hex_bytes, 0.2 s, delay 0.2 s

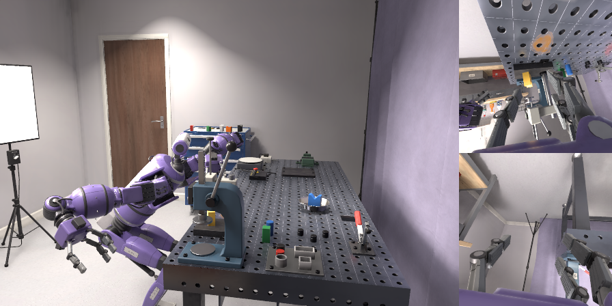R -438 572 1038, 70 60 -38, 48 0 88, 100. L -63 463 1585, 13 52 -85, 99 -1 15, 60. Camera 609, 0 20 98, 100 0 0

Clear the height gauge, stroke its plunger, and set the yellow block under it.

done
